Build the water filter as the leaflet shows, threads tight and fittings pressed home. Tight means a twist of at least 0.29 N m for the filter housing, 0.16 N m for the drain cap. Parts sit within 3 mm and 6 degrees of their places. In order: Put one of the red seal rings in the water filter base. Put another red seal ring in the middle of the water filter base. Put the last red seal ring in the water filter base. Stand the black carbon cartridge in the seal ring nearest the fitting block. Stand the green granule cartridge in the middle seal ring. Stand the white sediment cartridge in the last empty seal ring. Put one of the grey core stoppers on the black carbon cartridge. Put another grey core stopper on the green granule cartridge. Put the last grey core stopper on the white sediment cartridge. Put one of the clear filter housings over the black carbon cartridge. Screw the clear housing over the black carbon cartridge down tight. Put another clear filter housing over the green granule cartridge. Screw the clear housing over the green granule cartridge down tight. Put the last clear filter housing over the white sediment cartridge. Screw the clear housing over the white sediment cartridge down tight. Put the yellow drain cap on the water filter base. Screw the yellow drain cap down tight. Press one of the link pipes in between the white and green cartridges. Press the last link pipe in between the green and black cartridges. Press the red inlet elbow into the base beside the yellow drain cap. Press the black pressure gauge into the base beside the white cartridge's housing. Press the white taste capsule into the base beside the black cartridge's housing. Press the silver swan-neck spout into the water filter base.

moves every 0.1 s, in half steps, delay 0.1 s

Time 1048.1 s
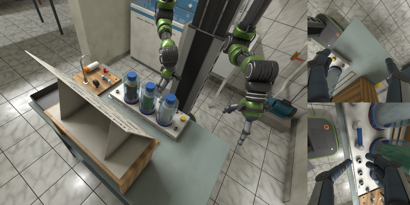C549 R530656413481595474446468423032t500475645i512524646m488524646e527587498 L599623335500600500504500400126t500575645i512427647m488427647e618587434

R399498576496502504500
R395500575496502504500
R392502572497502506500
R387504568497504506500
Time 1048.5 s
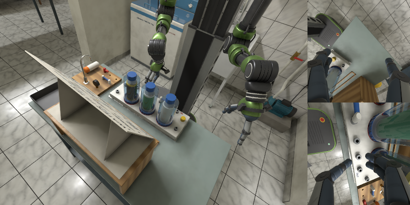C549 R514656424480594471445465424032t500475645i512524646m488524646e531586510 L599623335500600500504500400126t500575645i512427647m488427647e618587434

R386506564
R386508561500504506500
R384508557499502507500
R382510553
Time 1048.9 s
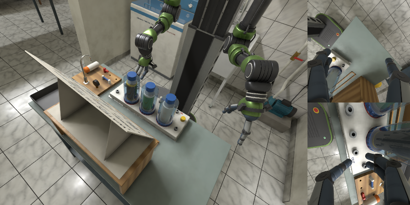C549 R496657434478593471445463425032t500475645i512524646m488524646e539585512 L599623335500600500504500400126t500575645i512427647m488427647e618587434

R379512550497502506500
R378514546
R375516543499502504500
R376520539
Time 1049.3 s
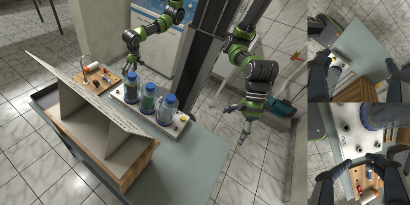C549 R477659441476592469445461426032t500475645i512524646m488524646e543585505 L599623335500600500504500400126t500575645i512427647m488427647e618587434

R379522536499502504500
R388524531497500503500
R399526525
R414528517
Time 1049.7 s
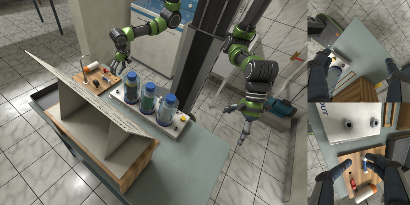C549 R459662446475591468445459427032t500475645i512524646m488524646e537587496 L599623335500600500504500400126t500575645i512427647m488427647e618587434

R428528511497500500500
R444528506497498500500
R455528502
R467528497
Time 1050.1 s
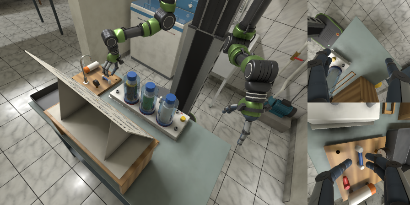C549 R448667448475591467446458427032t500475645i512524646m488524646e528588490 L599623335500600500504500400126t500575645i512427647m488427647e618587434

R478528494
R485528492
R491526492
R493522493
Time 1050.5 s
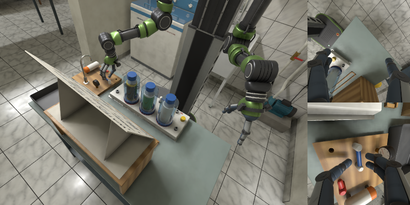C549 R444672447475591466446458427032t500475645i512524646m488524646e523588488 L599623335500600500504500400126t500575645i512427647m488427647e618587434

R497516494497500500500
R500510497
hold
R500502500500500500500
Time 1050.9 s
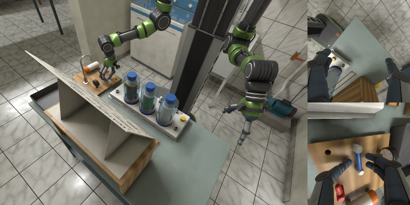C549 R443674446475591466446458427032t500475645i512524646m488524646e521588487 L599623335500600500504500400126t500575645i512427647m488427647e618587434

hold
hold
R501498501
Rt500503500i500496500m500497500
Rt500504500m500496500
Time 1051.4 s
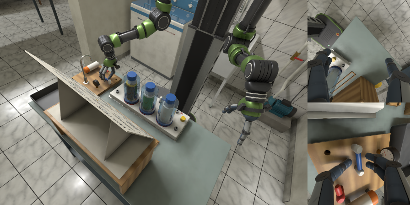C549 R443675446475591466446458427031t500475645i512524646m488524646e521587487 L599623335500600500504500400126t500575645i512427647m488427647e618587434

Ri500496500m500496500
Rt500504500i500496500m500496500
Rt500504500i500496500m500496500
Ri500496500m500496500
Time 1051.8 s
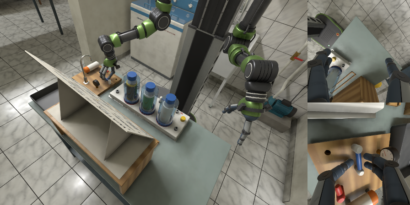C549 R443675446475591466446458427022t500480645i512519646m488519646e521587487 L599623335500600500504500400126t500575645i512427647m488427647e618587434

Rt500504500i500496500m500496500
Rt500504500i500496500m500496500
Ri500496500m500496500
Rt500504500i500496500m500496500
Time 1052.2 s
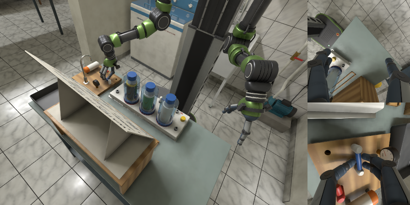C549 R443675446475591466446458427013t500484645i512514646m488515646e521587487 L599623335500600500504500400126t500575645i512427647m488427647e618587434

Rt500499500i500500501m500499500
Rt500506497i500495498m500495498
Rt500514493i500489495m500489495
Rt500520490i500484492m500485493
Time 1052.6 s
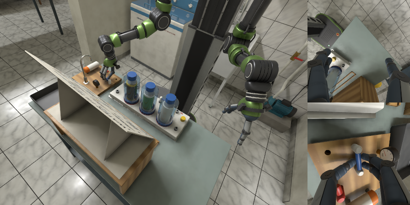C549 R443675446475591466446458427010t500486644i512513646m488513646e521587487 L599623335500600500504500400126t500575645i512427647m488427647e618587434

Ri500486494
Rt500517492
hold
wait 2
R500498500
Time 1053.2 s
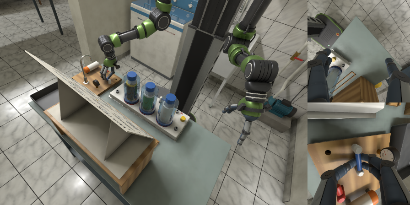C549 R443675446475591466446458427007t500487643i512512646m488512645e521587487 L599623335500600500504500400126t500575645i512427647m488427647e618587434

R501498499
hold
R501498499
hold
hold
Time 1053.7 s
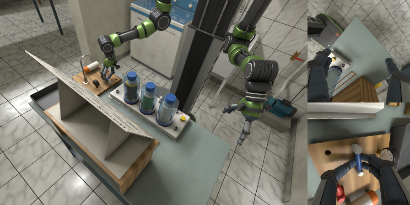C549 R443675446475591466446458427007t500487643i512512646m488512645e521587487 L599623335500600500504500400126t500575645i512427647m488427647e618587434

R500492500
R500488500
R500478500
R501472501
R503466500
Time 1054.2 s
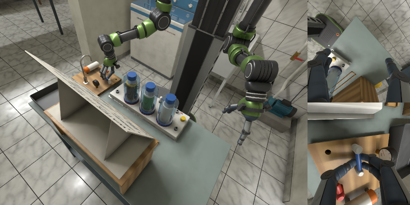C549 R443673446475591466446458427007t500487643i512512646m488512645e521588487 L599623335500600500504500400126t500575645i512427647m488427647e618587434

R506464500
R515464498499500501500
R527462494
R539460492499498501500
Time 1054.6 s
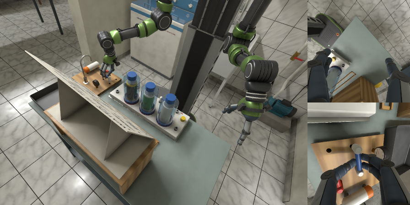C549 R443668445475591466446458427007t500487643i512511646m488511645e523588488 L599623335500600500504500400126t500575645i512427647m488427647e618587434

R553460489500498503500
R569460487500498503500
R583460483
R598462478499498501500
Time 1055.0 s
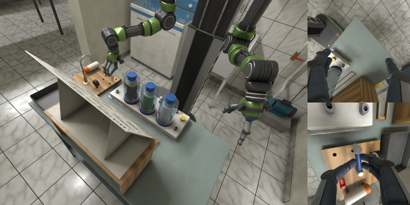C549 R451662444474590466447457427007t500487643i512511646m488511645e530588491 L599623335500600500504500400126t500575645i512427647m488427647e618587434

R609466475
R619474473
R623482471500496500500
R624488470501496499500
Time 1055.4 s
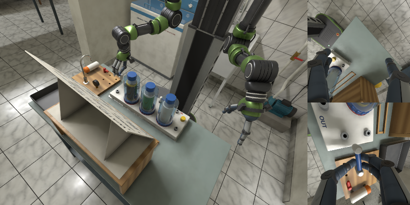C549 R466656440473590465448456426007t500487643i512511646m488511645e539587499 L599623335500600500504500400126t500575645i512427647m488427647e618587434

R623494468503496497500
R623498465503498494500
R623504463503498494500
R617508457504500493500
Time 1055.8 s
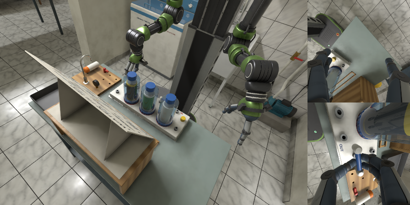C549 R486655434474591467449458425007t500487643i512511646m488511645e542585509 L599623335500600500504500400126t500575645i512427647m488427647e618587434

R608512455504500493500
R591512453507500493500
R575514452507500493500
R560512454507500493500
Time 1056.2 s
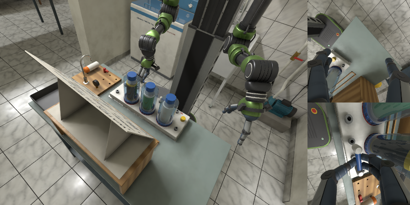C549 R503656428477592469448461424007t500487643i512511646m488511645e536585512 L599623335500600500504500400126t500575645i512427647m488427647e618587434

R547512457507500493500
R536512463507502493500
R528510469507502493500
R521510476
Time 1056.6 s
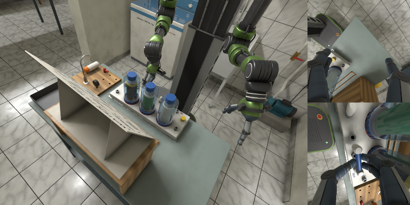C549 R511659421480594473446466423007t500487643i512511646m488511645e531586506 L599623335500600500504500400126t500575645i512427647m488427647e618587434

R515506484504500496500
R509504490
hold
hold
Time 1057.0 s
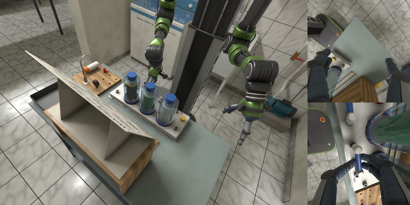C549 R514660417482595475445470422007t500487643i512511646m488511645e530587501 L599623335500600500504500400126t500575645i512427647m488427647e618587434

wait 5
R500500503
hold
hold
R500502503501500499500
R500504503
R500508503503500497500
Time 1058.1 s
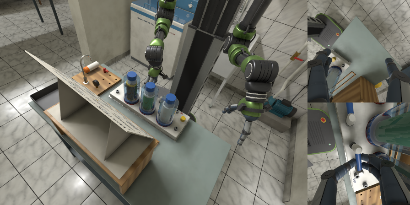C549 R514660417482595476445470422007t500487643i512511646m488511645e530587501 L599623335500600500504500400126t500575645i512427647m488427647e618587434

R502512504
R500514503
R500514503
R500514503
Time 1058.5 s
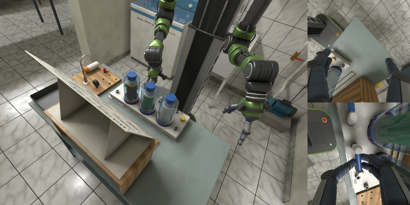C549 R514662417484596477445472422007t500487643i512511646m488511645e530587500 L599623335500600500504500400126t500575645i512427647m488427647e618587434

R500512503
R500510503
R501506501
hold
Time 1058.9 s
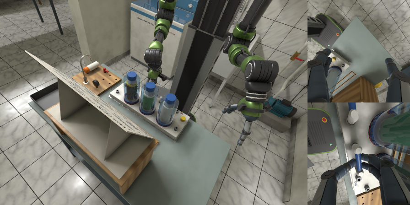C549 R514664417484596477445472422007t500488643i512511646m488511645e530587499 L599623335500600500504500400126t500575645i512427647m488427647e618587434

hold
R500500503
hold
hold
R500500503
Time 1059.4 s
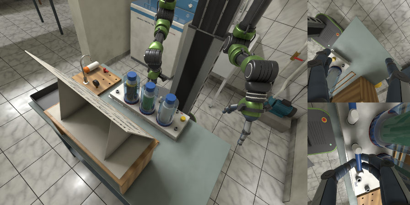C549 R514665417484596477445472422007t500487643i512511646m488511645e530587499 L599623335500600500504500400126t500575645i512427647m488427647e618587434

R500502503
R501506501t500516493m500486494
R501508501
R501510501
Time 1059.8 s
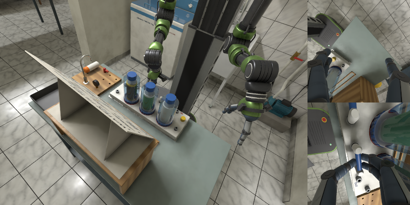C549 R514665417484596477445472422007t500487643i512511646m488511645e530587499 L599623335500600500504500400126t500575645i512427647m488427647e618587434

R500510503
R500510503
R502510504
hold
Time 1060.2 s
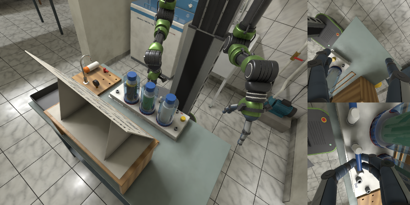C549 R514666417484596477445472422006t500488643i512511645m488511645e529587499 L599623335500600500504500400126t500575645i512427647m488427647e618587434

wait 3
R500506503
R500504503
R500500503
R502498504
R502496504
R502494504
hold
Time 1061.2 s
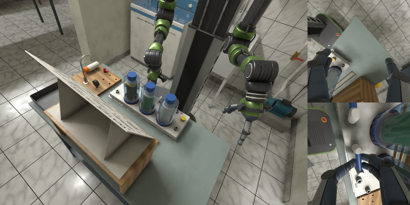C549 R514666417484596477445472422006t500488643i512512646m488512645e530587499 L599623335500600500504500400126t500575645i512427647m488427647e618587434

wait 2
Rt500512495i500490496m500488495
R500498503t500504499i500496499m500496499
Rt500499500i500501500m500501500
Rt500498500i500502500m500502500
R500500503t500497500i500503500m500503500
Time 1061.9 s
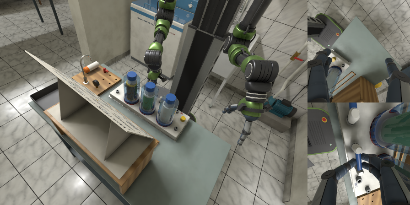C549 R514666417484596477445472422009t500487644i512513646m488513646e530587499 L599623335500600500504500400126t500575645i512427647m488427647e618587434

Rt500496500i500504500m500504500
Rt500492501i500509500m500508500
Rt500492501m500508500
Rt500494501
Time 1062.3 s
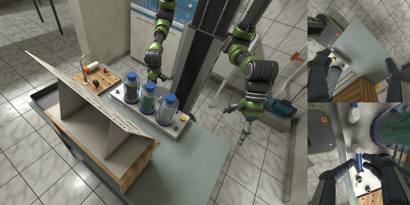C549 R514666418484596477445472422019t500482644i512518646m488518646e530587499 L599623335500600500504500400126t500575645i512427647m488427647e618587434

R501498501
R503492503t500498500
R503484506i500501500
R505476507t500499500
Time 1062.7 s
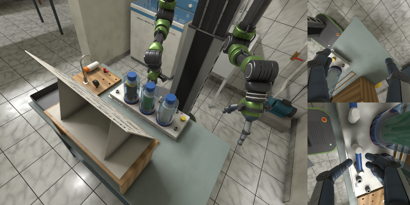C549 R514666417484596477445472422030t500476645i512523646m488523646e530587499 L599623335500600500504500400126t500575645i512427647m488427647e618587434

R503470511
R502466515
R496468523499500501500
R485472532497500503500
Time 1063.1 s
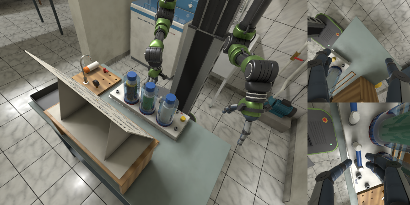C549 R515661419484596477445472422031t500475645i512524646m488523646e530587501 L599623335500600500504500400126t500575645i512427647m488427647e618587434

R472476542
R459478552494500503500
R446482559
R433486566496502504500
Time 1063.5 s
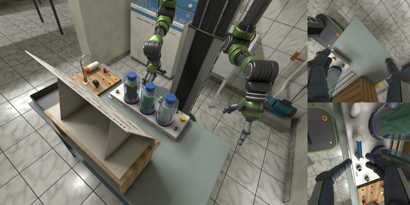C549 R511657424483595475445470422031t500475645i512524646m488524646e532586507 L599623335500600500504500400126t500575645i512427647m488427647e618587434

R419490569t500499500i500501500m500501500
R409494574499502504500
R402498576499502504500
R398502575499502504500
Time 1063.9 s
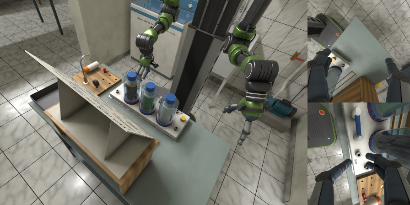C549 R499656434481595473445468423033t500475645i512525647m488524646e539585511 L599623335500600500504500400126t500575645i512427647m488427647e618587434

R395504575500504506500
R393508573
R392510572
R392512572500502503500
